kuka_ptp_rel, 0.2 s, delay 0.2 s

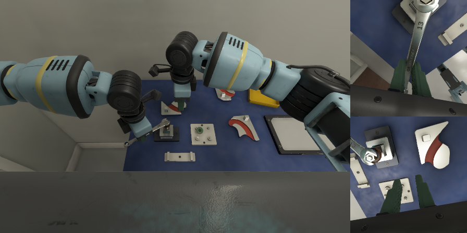R joints 89 13 -80 84 76 -96 -22, 481 -19 123, 0 0 -100, 100 3 0, 25. L joints 100 33 -102 119 82 -80 31, 365 113 94, 0 1 -100, -83 -56 -1, 12. Torso joints 497. Base. Head 0 54. Camera 114 0 552, 59 0 -81, 0 -100 0

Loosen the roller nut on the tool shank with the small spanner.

L: PTP_REL {A1 -0.22, A2 -0.56, A3 0.17, A4 0.15, A5 -0.03, A6 -0.48, A7 3.51}
L: GRIP(0.0)
